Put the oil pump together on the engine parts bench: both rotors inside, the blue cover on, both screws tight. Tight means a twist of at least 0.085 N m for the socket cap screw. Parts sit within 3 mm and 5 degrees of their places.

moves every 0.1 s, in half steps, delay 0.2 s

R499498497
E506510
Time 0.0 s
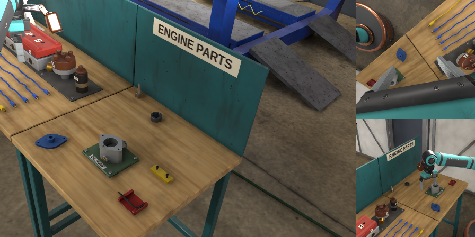C537 R380655531500600500461500592110

E520535
E539569
E556601
E567619
E567619
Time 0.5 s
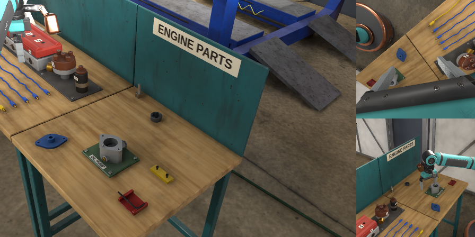C537 R380655531500600500461500592110

E556599
E537565
hold
hold
hold
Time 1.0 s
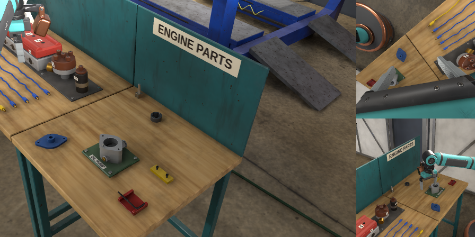C537 R380655531500600500461500592110

hold
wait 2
R505498498503492499500
R514500502506482500500
R534508508515464500500
R553518513523446497460
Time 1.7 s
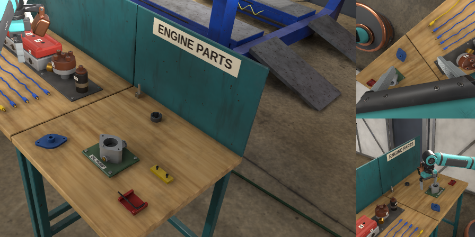C537 R380655531500600500461500592110

R578530519531428491460
R598542527538416488470
R617554530537414480500
R628560534536416477500
R635564532531424472500
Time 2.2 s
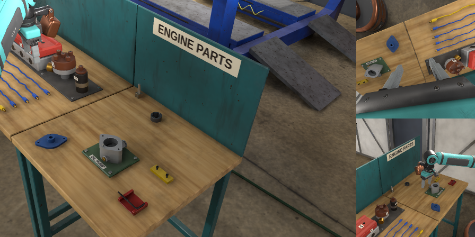C537 R391659534500599514431489572068

R636564532526430469500
R639566530519436466500
R639566529513438467500
R638568526505442467500
R637570527500442467500
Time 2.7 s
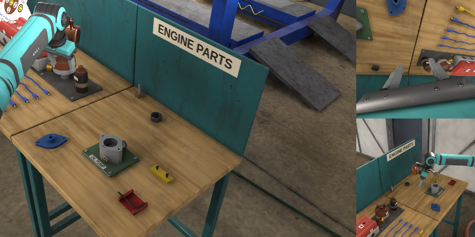C537 R416671541503594534404493527068

R638572525495444468500
R637572523489444470500
R635572522483444475500
R635572520481442477500
R634572521475440481500
